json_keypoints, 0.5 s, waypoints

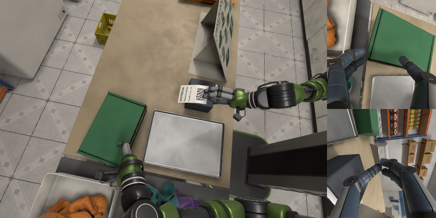R 464 -108 146, 99 2 -14, 14 -2 99, 0, tips 0 -8 145, 12 4 147, -12 7 146. L 712 198 143, 52 -19 -84, 6 -96 26, 70, tips 0 46 146, 12 -41 147, -12 -42 147. Base. Camera 590 201 727, 3 -34 -94, -97 -24 5
{"right": {"points": [345.4, -110.2, 162.1, 462.9, -107.6, 135.8, 465.6, -108.0, 155.6], "thumb": [0.0, -7.9, 145.0], "index": [11.5, 4.4, 146.8], "middle": [-11.5, 6.7, 145.6]}, "left": {"points": [650.3, 220.7, 243.7, 715.1, 154.5, 155.1, 709.3, 241.3, 131.8], "thumb": [0.0, 45.7, 146.0], "index": [11.5, -41.5, 146.6], "middle": [-11.5, -41.5, 146.7]}, "base": [0.0, 0.0, 0.000]}

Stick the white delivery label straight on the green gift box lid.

{"right": {"points": [430.1, -24.9, 177.9, 546.2, -26.1, 145.8, 549.9, -27.1, 165.4], "thumb": [0.0, -1.4, 142.1], "index": [11.5, -1.7, 143.3], "middle": [-11.5, 2.6, 143.9]}, "left": {"points": [706.8, 222.8, 249.8, 760.0, 161.4, 157.7, 751.6, 208.3, 136.4], "thumb": [0.0, 23.3, 146.0], "index": [11.5, -25.9, 146.7], "middle": [-11.5, -25.9, 146.8]}}
